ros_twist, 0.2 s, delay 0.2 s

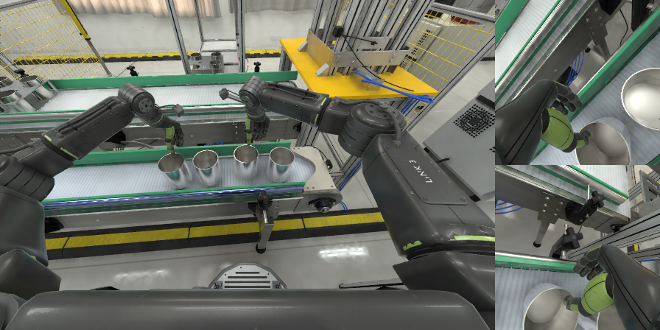R 590 -16 137, -27 11 -96, 89 -35 -29, 42, tips 15 18 125, 21 75 125, 4 76 125, -12 76 121, -28 78 109. L 547 275 135, -30 4 -95, -95 12 30, 42, tips 15 -18 124, 21 -75 126, 4 -76 125, -12 -76 122, -28 -78 109. Base. Head 0 52. Camera 99 2 592, 62 0 -79, 0 -100 0

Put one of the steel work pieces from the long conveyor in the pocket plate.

right_twist: {linear: {x: -0.002, y: -0.001, z: -0.087}, angular: {x: 0.00, y: 0.00, z: 0.00}}
right_gripper: {position: 0.042}
right_thumb: {thumb_x: 0.000, thumb_y: 0.000, thumb_z: 0.000}
right_index: {index_x: 0.000, index_y: 0.000, index_z: 0.000}
right_middle: {middle_x: 0.000, middle_y: 0.000, middle_z: 0.000}
right_ring: {ring_x: 0.000, ring_y: 0.000, ring_z: 0.000}
right_little: {little_x: 0.000, little_y: 0.000, little_z: 0.000}
left_twist: {linear: {x: -0.004, y: 0.000, z: -0.085}, angular: {x: 0.00, y: 0.00, z: 0.00}}
left_gripper: {position: 0.042}
left_thumb: {thumb_x: 0.000, thumb_y: 0.000, thumb_z: 0.000}
left_index: {index_x: 0.000, index_y: 0.000, index_z: 0.000}
left_middle: {middle_x: 0.000, middle_y: 0.000, middle_z: 0.000}
left_ring: {ring_x: 0.000, ring_y: 0.000, ring_z: 0.000}
left_little: {little_x: 0.000, little_y: 0.000, little_z: 0.000}
cmd_vel: {linear: {x: 0.000, y: 0.000}, angular: {z: 0.00}}
head: {pan: 0.00, tilt: 0.00}
